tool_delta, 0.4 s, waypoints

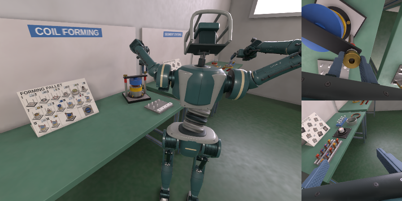R 690 155 1091, 20 47 86, 98 0 -22, 110. L -51 342 1356, 1 100 0, 73 -1 68, 35. Base. Camera 599, 1 43 90, 100 -2 0

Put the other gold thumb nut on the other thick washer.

L500500506500500500465 B500500500
